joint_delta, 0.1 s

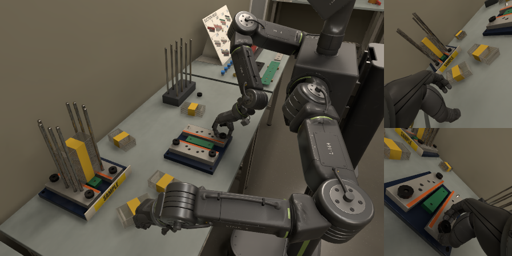R joints 108 -15 -115 118 64 -81 138, 321 118 55, -1 0 -100, 100 3 -1, 26, tips 12 19 105, 20 57 105, 5 58 105, -8 36 47, -18 35 43. L joints 108 115 -106 96 102 -60 -34, 338 586 101, 0 0 -100, -98 20 0, 43, tips 13 -11 104, 20 -67 105, 5 -67 105, -8 -34 55, -18 -32 50. Torso joints 716. Base. Camera 103 882 691, 33 -72 -61, -91 -42 1

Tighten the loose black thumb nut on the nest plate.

R500500500500501500498510t500494500i500507500m500507500r500499501l500499501 L500500500500500500500499t500500500i500500500m500500500r500501499l500500500 B500500500
